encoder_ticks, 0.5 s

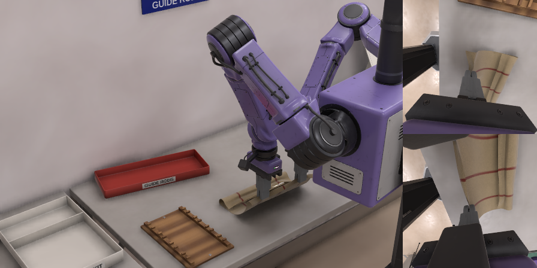R joints 112 17 55 128 -72 -65 40, 301 -31 886, 0 0 -100, 99 -14 0, 2. L joints 136 9 31 133 -65 -33 -1, 323 111 885, 0 0 -100, 99 -14 0, 2. Torso joints 780. Base. Camera -582 1209 1815, 64 -61 -46, -70 -72 -2
3319,2237,2674,3503,1225,1313,2507,2,3590,2153,2398,3566,1312,1673,2036,2,780,0,0,2048

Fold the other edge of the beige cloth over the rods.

3341,2258,2686,3490,1275,1296,2461,0,3600,2190,2416,3546,1380,1618,1983,0,780,0,0,2048
